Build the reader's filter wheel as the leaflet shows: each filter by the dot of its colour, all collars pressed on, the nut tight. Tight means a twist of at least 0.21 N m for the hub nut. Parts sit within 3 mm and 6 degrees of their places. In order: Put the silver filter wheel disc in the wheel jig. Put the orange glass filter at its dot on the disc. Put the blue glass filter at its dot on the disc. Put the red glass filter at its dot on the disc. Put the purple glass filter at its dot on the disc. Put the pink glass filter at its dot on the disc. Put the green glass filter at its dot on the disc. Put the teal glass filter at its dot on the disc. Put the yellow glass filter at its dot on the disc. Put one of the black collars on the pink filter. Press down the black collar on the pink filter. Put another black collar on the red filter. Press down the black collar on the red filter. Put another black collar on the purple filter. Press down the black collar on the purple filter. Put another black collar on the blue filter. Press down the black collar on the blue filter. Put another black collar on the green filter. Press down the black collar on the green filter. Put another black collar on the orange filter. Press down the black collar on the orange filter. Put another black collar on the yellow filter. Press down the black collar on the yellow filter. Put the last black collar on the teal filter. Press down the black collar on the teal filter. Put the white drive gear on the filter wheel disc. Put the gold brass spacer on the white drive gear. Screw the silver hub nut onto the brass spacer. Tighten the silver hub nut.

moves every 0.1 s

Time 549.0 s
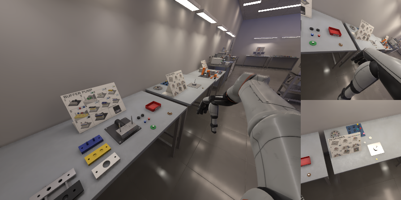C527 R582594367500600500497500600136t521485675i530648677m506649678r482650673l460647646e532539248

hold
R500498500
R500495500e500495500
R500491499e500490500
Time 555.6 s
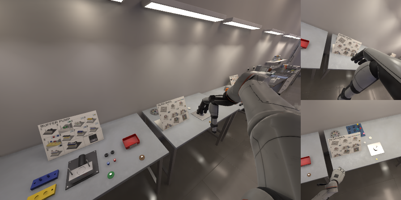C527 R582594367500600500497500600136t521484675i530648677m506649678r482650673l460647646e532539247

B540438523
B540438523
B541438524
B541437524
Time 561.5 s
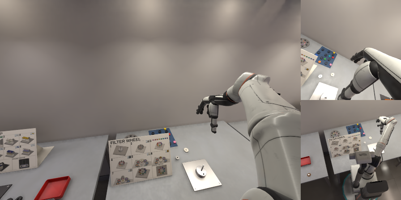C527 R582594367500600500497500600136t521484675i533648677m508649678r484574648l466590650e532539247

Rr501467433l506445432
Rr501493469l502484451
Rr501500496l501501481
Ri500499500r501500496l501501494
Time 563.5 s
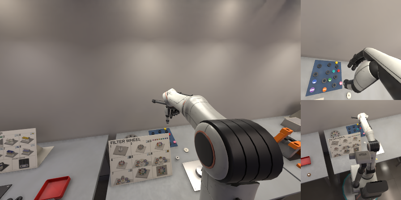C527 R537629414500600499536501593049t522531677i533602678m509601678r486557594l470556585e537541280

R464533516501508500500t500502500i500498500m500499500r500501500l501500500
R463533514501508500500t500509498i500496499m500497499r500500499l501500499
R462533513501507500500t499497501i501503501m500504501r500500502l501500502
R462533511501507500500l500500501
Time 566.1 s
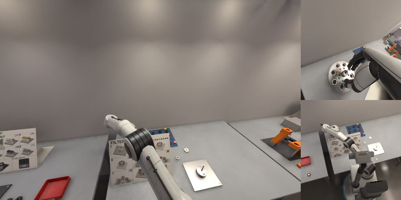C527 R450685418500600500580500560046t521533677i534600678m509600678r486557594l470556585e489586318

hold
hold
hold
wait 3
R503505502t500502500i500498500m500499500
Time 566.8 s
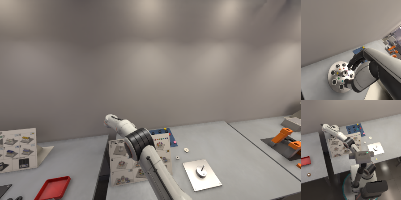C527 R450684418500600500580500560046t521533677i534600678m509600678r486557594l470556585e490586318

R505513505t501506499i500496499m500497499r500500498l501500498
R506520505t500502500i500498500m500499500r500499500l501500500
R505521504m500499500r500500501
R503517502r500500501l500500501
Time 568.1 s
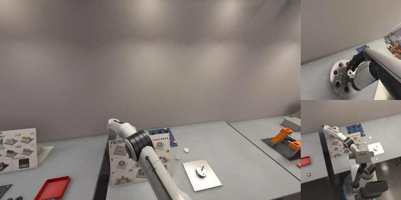C527 R452696420500600500580500560031t521540677i534591678m509594678r486557594l470555585e489592321

Rt500504500i500494500m500496500
Rt500505500i500494500m500496500
Rt500499500i500494500m500496500
Ri500496499m500496500
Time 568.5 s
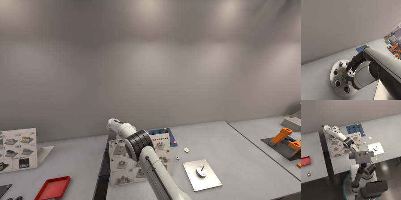C527 R452696420500600500580500560023t521542677i534585679m508589678r486557594l470555585e489592321

Rt500499499i500499499m500496500
Rm500496500
Rt500501500m500496500
Rm500495500
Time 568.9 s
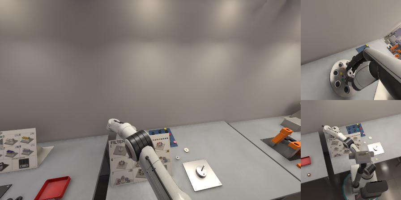C527 R452696420500600500580500560022t521541676i534585678m508584678r486557594l470555585e489592321

Rm500495500
Rt501507499i499497499m500498499r500500499
Rt502519495i498491497m500494496r500500496l500501497
Rt503530490i497486495m500489493l501500496
Rt502526491i498487495r500500496l501501496
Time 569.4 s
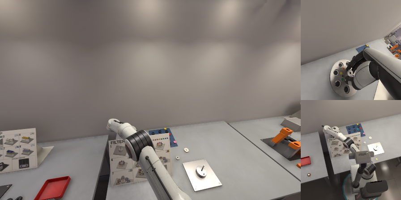C527 R452696420500600500580500560018t521543676i534584678m509583678r486557592l469556583e489592321

Rt502526492i498486496m499487495r500500496l501501496
Ri497486495m499487494r500500496
Rr500501496l501501497
R501498499t503527491r500501496l500501497
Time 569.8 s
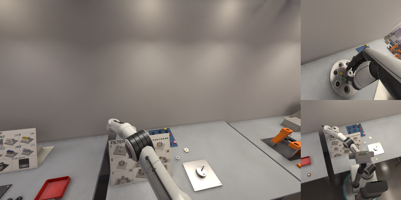C527 R452696420500600500580500560017t521544676i533583678m509582677r486557586l470557578e489592321

R501496499
R501492499r499501496l500501497
R501488499t503530490i498485495m499486494l500501497
R501485499r499501497l500501497
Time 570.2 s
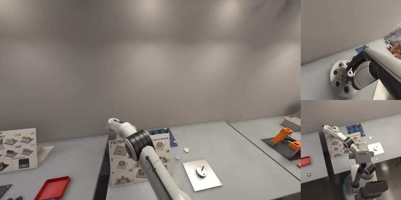C528 R452694420500600500580500560017t521544676i534583678m509582677r486558582l469559574e489591321

R501485499r500502498
R501488499m499486493
R501492499
Rr499502499
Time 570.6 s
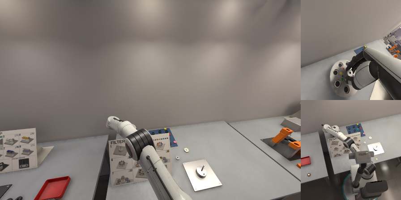C527 R452690420500600500580500560017t521544676i534583678m509582678r486560580l469559572e490589320

hold
hold
R509496500500498500500
R518494501500495500500
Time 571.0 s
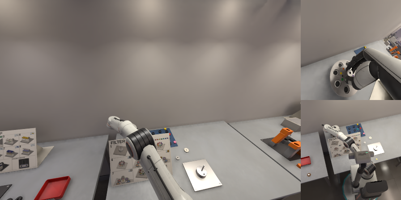C527 R455690420501600500579500562017t521544676i534583678m509582678r485561579l469559572e491588320

R532490503500491501500
R542488504500488501500
R551486504500486500500
R554485503500485500500
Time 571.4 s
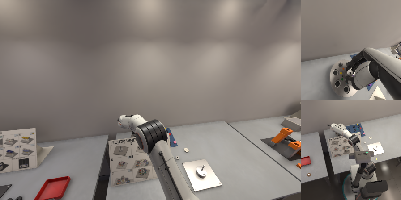C527 R473686423500600499565500576017t521544676i534583678m509582678r485561579l469559572e501574317

R554484503501485501500
R554484502501485500500
R554483500500484500500
R553483499500484500500
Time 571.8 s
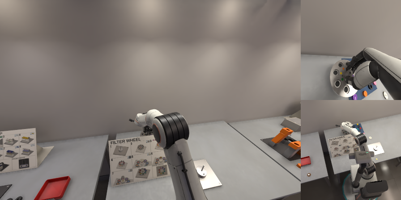C527 R497680424500600499544500590017t521544676i534583678m509582678r485561579l469559572e517560311

R554483498501484500500
R552484497500485500500
R547485495500486500500
R542486494500487501500
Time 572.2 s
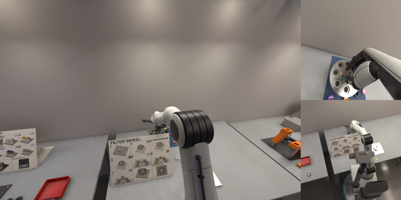C527 R518674423500600500521500598017t521544676i534583678m509582678r485561579l469559572e530553305

R537487493500489501500
R531488494500491500500
R525490494500491500500
R524492493500492500500
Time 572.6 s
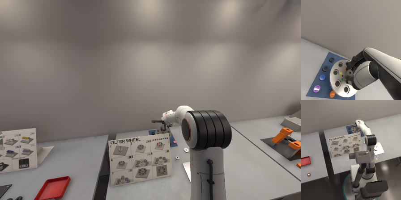C527 R531670421500600500506500600017t521544676i534583678m509582678r485561579l469559572e537549300

R525491493500492500500
R524491492500492500500
R524491490500491500500
R523492490500491500500t504530489
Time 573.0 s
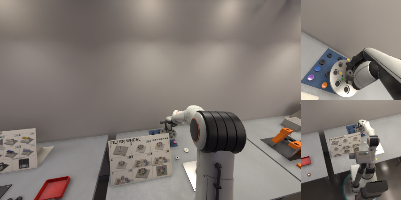C527 R542667417500600500494500600017t521544676i534583678m509582678r485561579l469559572e542548297

R525492489500491500500
R528492486499489500500
R530492483499488501500
R533494478500487501500
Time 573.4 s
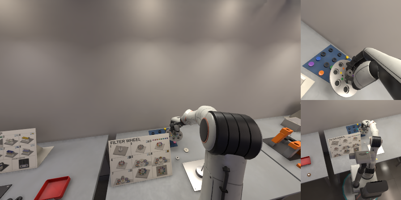C527 R554664411500600500477500597017t523545676i535584678m509582678r485561579l469559572e547546294

R536496473500485500500
R537497467499483500500
R537497463499482501500
R534498460499483501500
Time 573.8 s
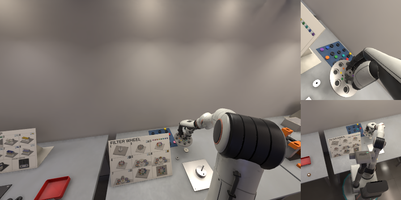C527 R570663397500600502453498588017t523545676i535584678m509582678r485561579l469559572e553545289

R531500457498483500500
R529500452498483500500
R526499451498484500500t502529490i496483494
R523499448498485500500
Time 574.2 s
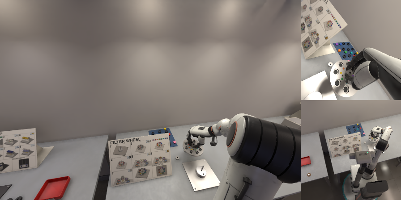C527 R583663377501600503432498574017t523545676i534584678m509582678r485561579l469559572e557544284

R519500447497486500500
R516501447497486500500
R514503447497486500500
R510504456496489501500
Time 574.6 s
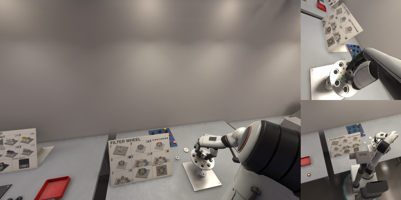C527 R590665355500600503419499559017t523545676i534584678m509582678r485561579l469559572e559543278

R506504468496493501500
R503503482497496500500
hold
hold
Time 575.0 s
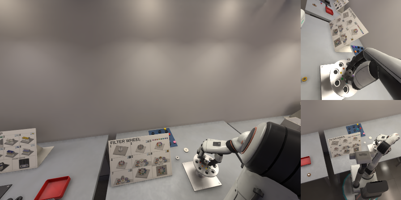C527 R592666349500600502416499555017t523545676i534584678m509582678r485561579l469559572e560543276

hold
hold
hold
R498499498
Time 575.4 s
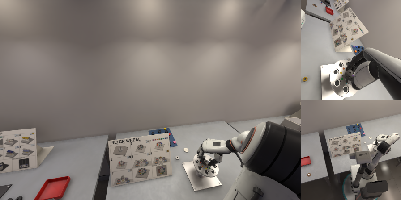C527 R592666348500600500416500555017t523545676i534584678m509582678r485561579l469559572e560543277

hold
R498499499t501528490
hold
hold
